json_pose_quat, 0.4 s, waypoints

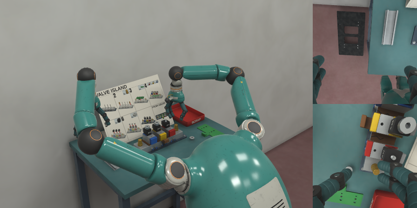R 478 -127 150, -1 0 -100, 96 27 -1, 42, tips 0 -30 146, 12 29 147, -12 29 147. L 470 346 261, 0 0 -100, 0 -100 0, 126, tips 0 75 145, 12 -74 147, -12 -74 147. Base. Camera -750 920 1007, 72 -54 -44, -61 -79 -3
{"right": {"position": [0.478, -0.127, 0.150], "rotation": [0.002, -0.606, -0.796, 0.002], "gripper": 0.042, "thumb": [0.000, -0.030, 0.146], "index": [0.012, 0.029, 0.147], "middle": [-0.012, 0.029, 0.147]}, "left": {"position": [0.470, 0.346, 0.261], "rotation": [0.000, -1.000, 0.000, 0.001], "gripper": 0.126, "thumb": [0.000, 0.075, 0.145], "index": [0.012, -0.074, 0.147], "middle": [-0.012, -0.074, 0.147]}, "base": [0.000, 0.000, 0.000]}

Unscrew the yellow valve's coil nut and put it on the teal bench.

{"right": {"position": [0.505, -0.080, 0.167], "rotation": [0.001, -0.888, -0.460, -0.001], "index": [0.012, 0.029, 0.146], "middle": [-0.012, 0.030, 0.147]}}
